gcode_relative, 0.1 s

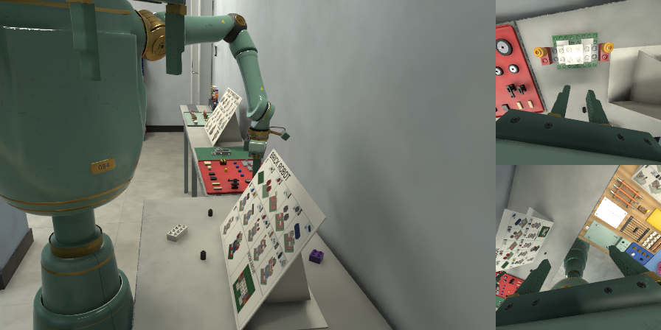R 452 -147 528, 0 0 -100, 0 -100 0, 110. L 238 497 147, 0 1 -100, 44 -90 -1, 31. Base. Camera 797 -432 567, -51 79 -34, 83 55 6

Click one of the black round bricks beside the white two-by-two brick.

T2 G91 G1 X-14.7 Y-15.1 Z-7.7 A0.2 B0.0 C-6.9 S26.9
